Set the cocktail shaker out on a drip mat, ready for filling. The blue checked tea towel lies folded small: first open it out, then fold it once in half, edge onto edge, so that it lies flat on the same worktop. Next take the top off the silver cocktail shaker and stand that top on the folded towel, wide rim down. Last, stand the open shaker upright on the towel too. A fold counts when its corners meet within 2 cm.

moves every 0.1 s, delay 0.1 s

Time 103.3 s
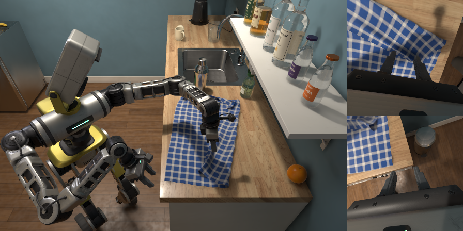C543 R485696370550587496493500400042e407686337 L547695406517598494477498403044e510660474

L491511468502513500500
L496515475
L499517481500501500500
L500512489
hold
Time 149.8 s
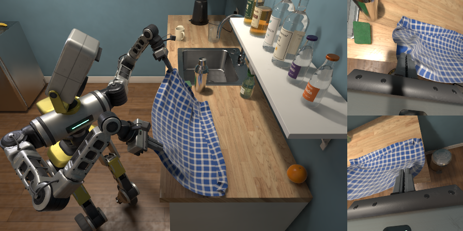C543 R492657382571569515507514401002e410664337 L500656513550584478494478403002e435669543

R490453498501500494500 L484454504499499488500
R491453499501500494500 L485453503499499487500
R491453499501500494500 L485453504500499487500
R491453499501501494500 L484453504500498488500e491477498
R490453499501500494500 L484453504499498488500e488477497
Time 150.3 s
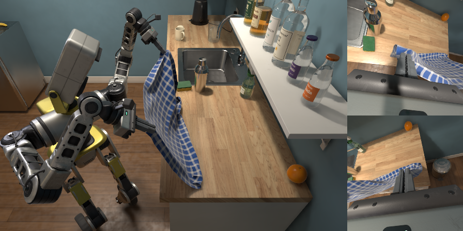C543 R487632381578560515508515401002e409651338 L491631515568571480492480402002e433659543

R490453499501500494500 L484453503499499487500e488478496
R491453498501500494500 L484453503500499487500e492480496
R491454498501500494500 L485453504500499487500e500479496
R492461498501500495500 L487461503499499489500e501482496
R494470499500500496500 L490471502499499492500
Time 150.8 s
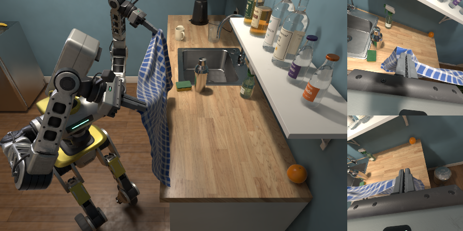C543 R482608380584552516509516402002e406637341 L483607517582554481489481402002e430648540

R497484500 L495484502
R499494500
R501500500
hold
L500500500
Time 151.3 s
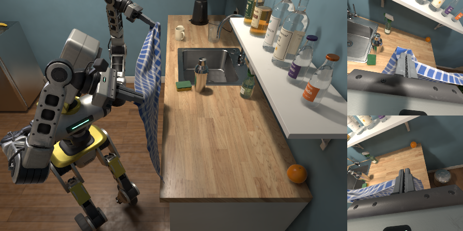C543 R482603380585550516510515402002e406635343 L482603517584551481489481402002e429646540

hold
hold
hold
hold
hold
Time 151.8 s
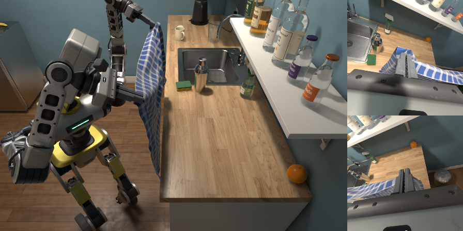C543 R482603380585551516510515402002e406635343 L482603517584551481489481402002e429646540

hold
L500500500500500499500
hold
hold
hold
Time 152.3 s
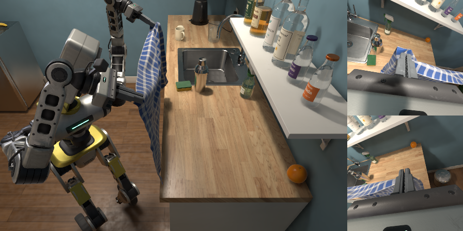C543 R482603380585551516510515402002e406635343 L482603517584550481489481402002e429646540

hold
hold
hold
hold
hold
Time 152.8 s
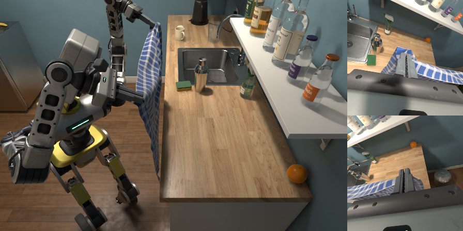C543 R482603380585551516510515402002e406635343 L482603517584550481489481402002e429646540

hold
hold
hold
hold
hold
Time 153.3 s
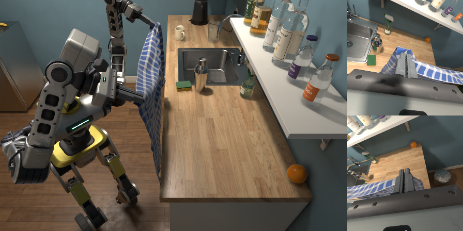C543 R482603380585551516510515402002e406635343 L482603517584550481489481402002e429646540

hold
hold
hold
hold
hold
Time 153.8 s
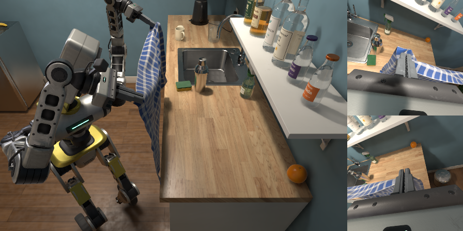C543 R482603380585551516510515402002e406635343 L482603517584550481489481402002e429646540

hold
hold
hold
hold
hold
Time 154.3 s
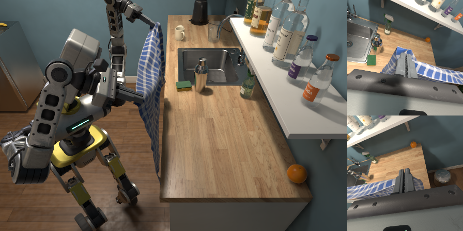C543 R482603380585551516510515402002e406635343 L482603517584550481489481402002e429646540

hold
hold
hold
hold
hold
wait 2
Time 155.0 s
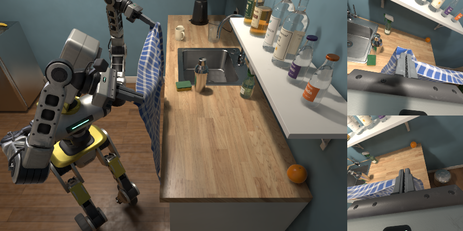C543 R482603380585551516510515402002e406635343 L482603517584550481489481402002e429646540

hold
hold
hold
hold
R494507498 L496507501499499488500
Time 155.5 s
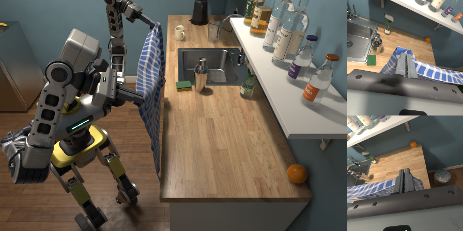C543 R481604380585550516510515402002e406635343 L482603517585549481489481402002e429646540

R488514497500501500500 L493514502498498475500
R486518497499501500500e496508490 L492518502497498470500e526567509
R489520497e497518488 L493519502498498471500e535564501
R493527497500500500500 L495525501498498478500e530559495
R496536498 L497535500498500490500e517551491
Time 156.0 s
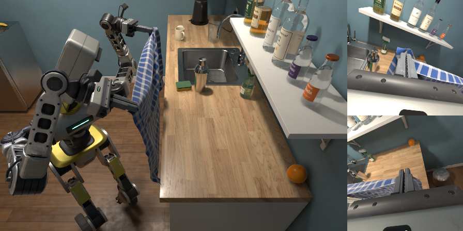C543 R476614379585550515509514401002e404644336 L478613518599506484485484402002e442678542

R503541499 L504541500e512545488
R513542500 L512542500498502501500e514543485
R525539500500500498500 L522539500497499504500
R534534500502499493500 L531535501497494507500
R539529500503499490500 L537530501497491509500
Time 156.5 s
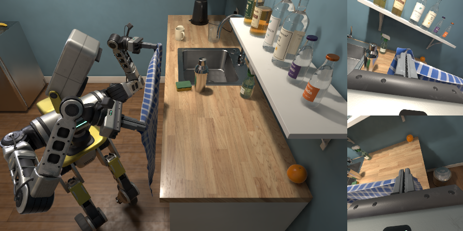C543 R485634379587546515509515402002e405661332 L487633518599508486488480403002e448699535

R543526500503499490500 L540526500496490509500
R545523500502500490500 L541524501496490509500
R545522500502500490500 L542522501496491509500
R545521499503500490500 L543520500498491508500
R545519500503499490500 L544518500501489507500e501493503
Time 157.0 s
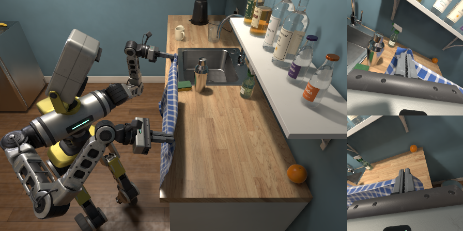C543 R511648379594528518514518403002e410676337 L512647518597525503510474404002e446703533

R544518500502500490500 L544516501507488505500e505488504
R543516500502500490500 L544512501512487504500
R541515499503500490500 L544510501515487504500
R539514499503500490500 L544509501517487504500
R536514500502500490500 L544510501515488505500e523471505
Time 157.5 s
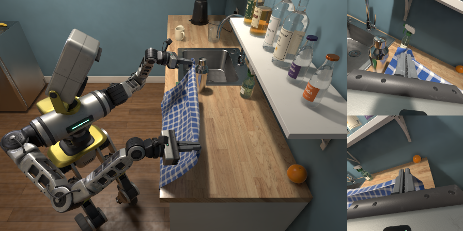C543 R533657379598510520518519403002e417683348 L535654518591528531533499406002e451692537

R532514500502500492500 L545511501510491506500
R528515500502499495500 L544513501504495507500
R523516501 L543516501498499509500
R518517502 L542520500493501510500
R513520502 L542523500491502511500e524489492
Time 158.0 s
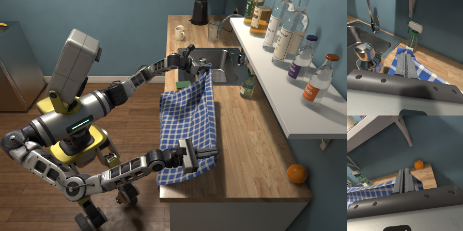C543 R545664380598504521520520404002e423682357 L556661518584540536537505407002e464681536

R509524503500500503500 L540525500493502509500e522492491
R505529505500499507500 L538526500495502505500
R500533506499499510500 L536529501497501502500
R496536507499499511500 L533532501498501500500
R494538509499499512500 L531534501498501499500
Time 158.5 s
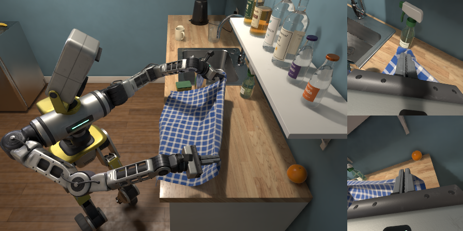C543 R546682383596518522518522404002e424684359 L577678518581551529534500406002e473677533

R492538510498499513500 L530535502497501500500
R490537511498499515500 L528535501497501502500
R489537511498499517500 L526535501497500504500e516495490
R489537512497498518500 L525535501497500505500
R489537513497498518500 L524535500497501505500
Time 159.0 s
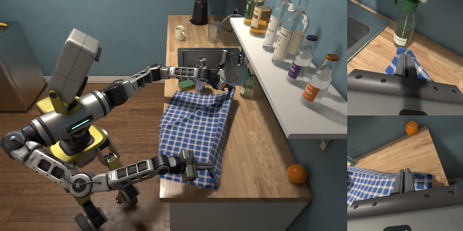C543 R542700388588543522514522403002e424686361 L590695518579556526533497406002e480674528

R489534513498499517500 L521533501497501505500
R489529511498499515500 L519529501497500505500
R492520507498499511516 L513520501498500504528
R496509503
L501501500
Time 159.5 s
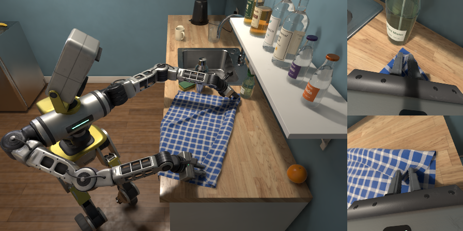C543 R537713393576562522511521403018e426685365 L598707518575562523532496405030e487670523

L500499500
R501499500500500500512 L500498500500500500530
R501497500 L500495500
R498491500 L499487500
R495482500 L498476500
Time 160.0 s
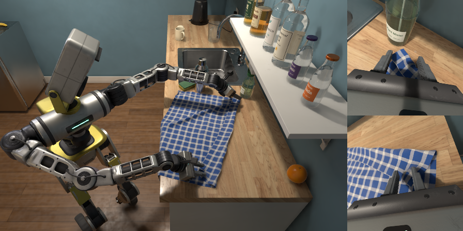C543 R537712393576562522511521403030e426685365 L598705518575562523532496405060e487670523

R489476498499501502510 L494470495500501501482
R481476495497501505500 L488468486500504504500
R471482489494502509500 L480473474500508507500
R462490485492502513500 L473481462500512510500
R458495483490502515500 L469488456500514513500
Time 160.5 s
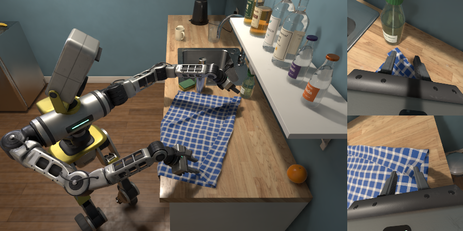C543 R523701388566574513505513401040e422679355 L588690506570571513519499402042e485670524

R456497481490503516500 L467490453500515514500
R460497483491503515500 L470491457499513513500
R468498487492502512500 L476493466499511510500
R480499492495501509500 L485496478500507507500
R491500496 L493499490
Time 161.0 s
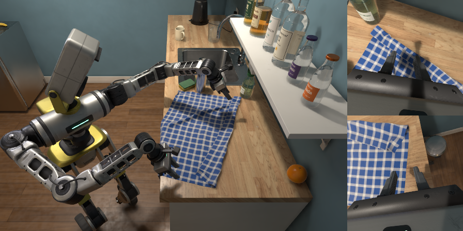C543 R507700381551586501500500400040e419673347 L576686489558582501501500400042e487668523

hold
hold
hold
hold
R497505511500502499500 L495502487500502500488
R493511523499505498500 L488504473499505499500e500503499
